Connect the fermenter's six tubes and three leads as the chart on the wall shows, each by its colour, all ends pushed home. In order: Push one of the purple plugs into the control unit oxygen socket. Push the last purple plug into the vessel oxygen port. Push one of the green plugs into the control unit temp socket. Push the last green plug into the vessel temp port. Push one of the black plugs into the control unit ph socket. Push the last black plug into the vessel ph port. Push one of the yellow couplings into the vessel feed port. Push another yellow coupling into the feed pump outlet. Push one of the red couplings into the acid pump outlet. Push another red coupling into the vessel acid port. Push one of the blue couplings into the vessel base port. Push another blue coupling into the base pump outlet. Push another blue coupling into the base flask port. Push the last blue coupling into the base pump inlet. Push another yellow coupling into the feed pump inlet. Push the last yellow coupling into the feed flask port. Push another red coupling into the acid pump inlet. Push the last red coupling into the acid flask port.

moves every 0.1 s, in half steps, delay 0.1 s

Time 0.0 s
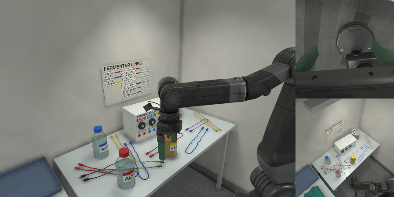C519 R521599396500600500547500588110e610522379

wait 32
B504495496
B510487489
R500500506 B517477481
B523468473
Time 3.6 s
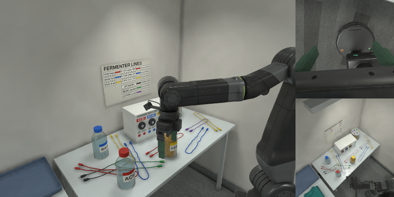C519 R520599402500600500549500587110e609522386

B528460467
B532455463
B535451460
B537449458
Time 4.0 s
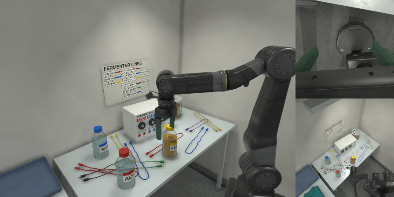C519 R522599436500600500558500582110e608522412

B537448457
B535449458
B533453461
B530459465
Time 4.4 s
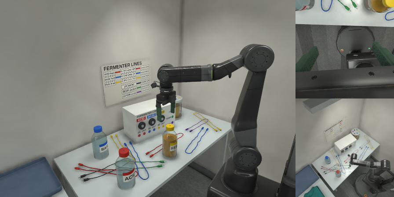C519 R528599477500600500568500574110e610522442

B525465471
B519473477
B513482485
B507491493
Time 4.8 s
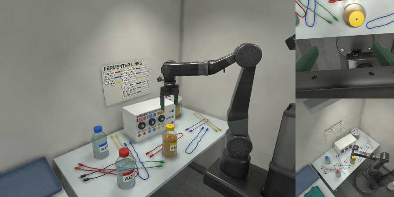C519 R535599503500600500574500568110e614522458

hold
hold
hold
hold
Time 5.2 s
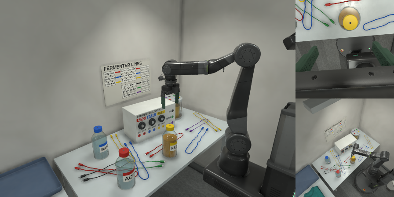C519 R536599504500600500574500567110e614522459

R508502509500498500460
R517506517500496503460
R528510532500492506460
R539512550501488508500
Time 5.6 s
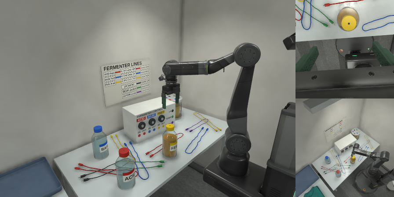C519 R538600507499600500572501569110e615521458

R551516563501486508460
R558518570501486508460
R557518574501484508468
R556518576503484508500
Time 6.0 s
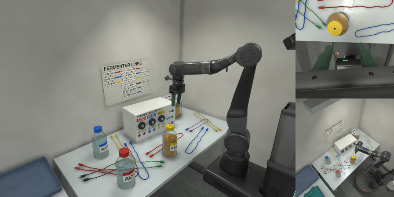C519 R549604521492600499564506576032e616521459

R553520573503484508500
R553524573502484510500
R551526572501484508500
R550528571501482508500
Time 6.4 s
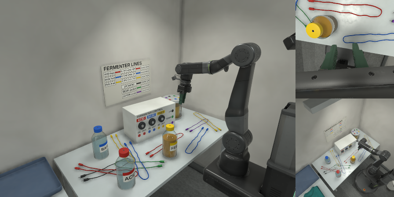C519 R561609538484599498553510584030e613522464

R548536569502482510500
R547546571502482510500
R546550569502482510500
R544550565502484510500
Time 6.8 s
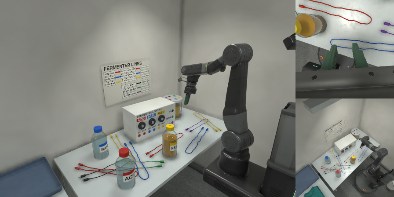C519 R572618554477597496540513591030e609524477

R545548564502484510500
R547546565502482510500
R545546567502482510500
R543548567502482510500
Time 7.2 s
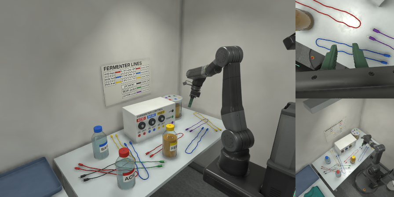C519 R582629569470595493526516595030e608529494

R536544559501484508500
R528538546502488507500
R518528531502492504500
R511518518500494503500
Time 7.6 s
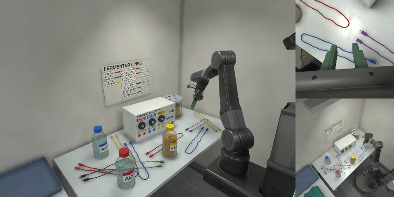C519 R589638581465593490514516598030e609535509

R506508508
hold
hold
hold
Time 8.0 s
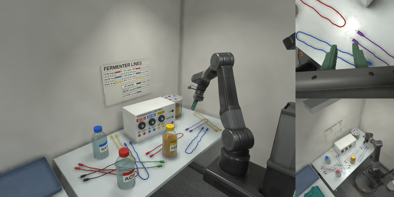C519 R590640583464593489512517598030e609536511

hold
R498496496
R498496493
hold
hold
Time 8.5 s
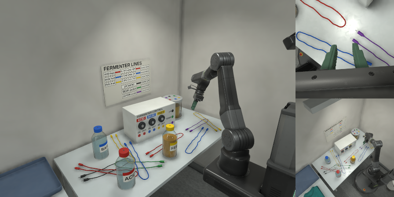C519 R590640583464593489512517598030e609536510

hold
R499502502500496503500
R498510506502492504500
R501522514501486508500
R501530523502480513500
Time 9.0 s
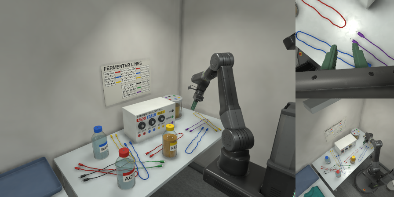C519 R590642584463592488508516598030e609538514

R503538527502476515500
R502542525501472517500
R504546525501470517500
R507546525501470517500
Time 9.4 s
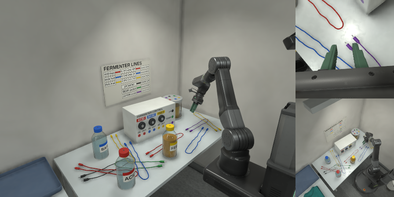C519 R590651590455587480486516598030e611548527

R506546524503470518500
R503546524503470518500
R503546524500470518500
R506548524501470517500
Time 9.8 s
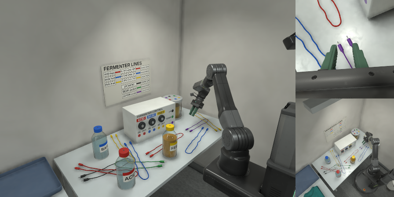C519 R591662596450581469462511592030e612561541

R507548522503472518500
R504544520503472518500
R503540518502474515500
R502536515501478514500
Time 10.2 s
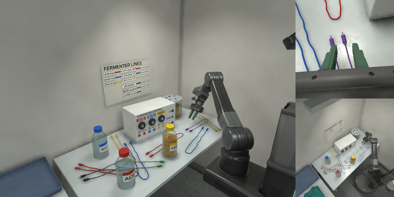C519 R593672602447574458441504581030e613576551

R502524510499484510500
R500514506500490506500
hold
hold
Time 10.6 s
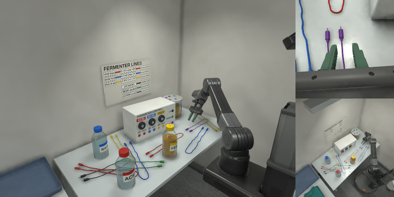C519 R593677604447570452432499574030e614584555

hold
hold
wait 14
R495502493
R492506488
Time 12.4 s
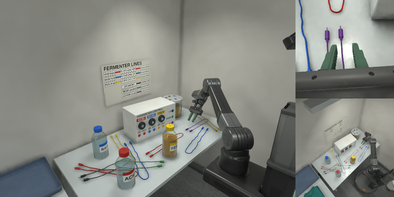C519 R593678604447571452433499574030e613583555

R484514478
R480520472
R475526468
R474528466500498500500
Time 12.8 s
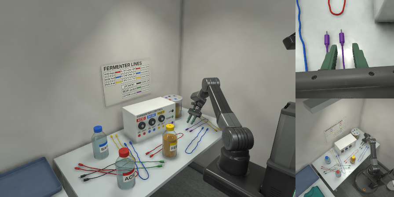C519 R588682599447570452433499574030e611582554

R475528468
R478526473
R486520480
R491514486
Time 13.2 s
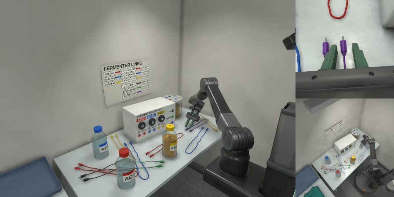C519 R584688593448570452432500573030e608582554

R495508493
R497504495
hold
hold
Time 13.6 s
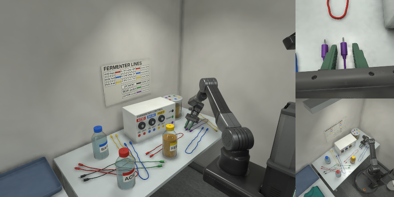C519 R583690592448570452432500573030e607582554

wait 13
R501498496501500498470
R502500494
R501500496500500500500
hold
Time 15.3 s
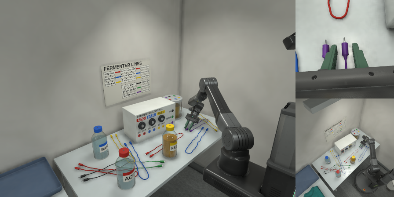C519 R583690592448571452432500573020e607582554

hold
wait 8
R498492499
R498486496
R497478495
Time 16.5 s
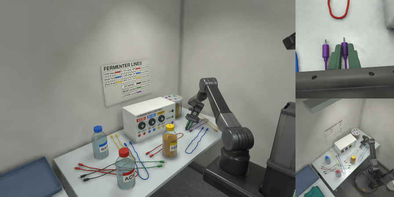C519 R583689592448571452432500573012e607581553

R498472493
R500466494500502500500
R497466495497506500500
R495470493497512500500
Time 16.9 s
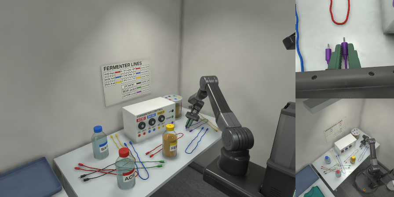C519 R583683591447571453433500574012e608576551

R494476492497518500500
R491480492496524502500
R488486492496528502500
R488488492494528500500
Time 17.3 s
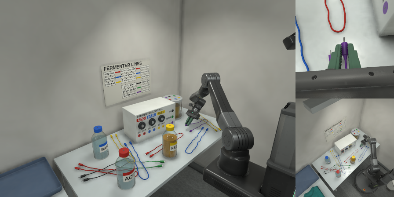C519 R581679590440569459445502584012e610571547

R487488491494528500500
R487488491496530502500
R488488492497530500500
R490488494496530499500
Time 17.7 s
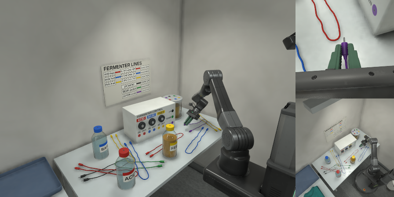C519 R578677588432567471465505594012e611565543

R488488492494528500500
R488488495494528500500
R488488495494530500500
R490488494496530502500
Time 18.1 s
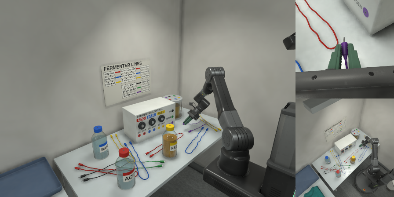C519 R575674588427566484487510599011e612560539

R491488492496528502500
R490488494496528499500
R490490494496530499500
R491490492496530502500
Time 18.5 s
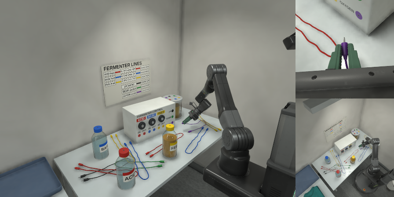C519 R573672587425566499510513599012e612554534

R492490491496528502500
R492490491494528500500
R491490489494528500500
R492488493494530500500
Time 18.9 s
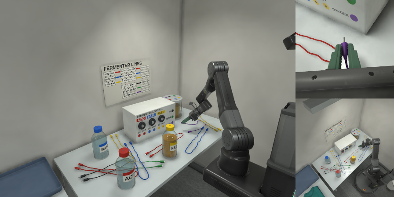C519 R571670585426566513531517593012e612549529

R494488495494530500500
R494488495497528500500
R494490492497528500500
R492490491494530500500
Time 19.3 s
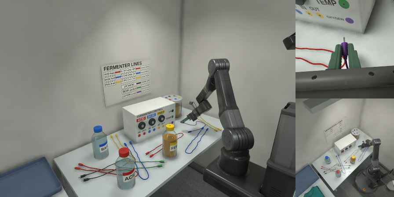C519 R570668584430566527551520583012e610545524

R491490492494530500500
R492490493494528500500
R494490492496528502500
R494490492497526500500
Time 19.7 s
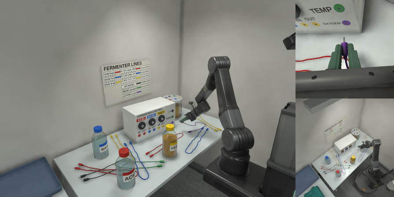C519 R568666583437567539569524569012e608541519

R492490493497522500500
R494492495497516500500
R497494497497510500500
hold
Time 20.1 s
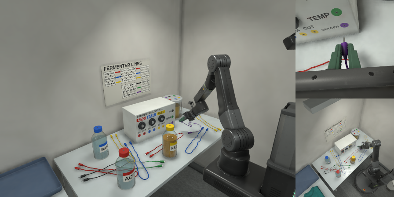C519 R567665582444568546578526557012e606539515

R500498497
hold
hold
hold
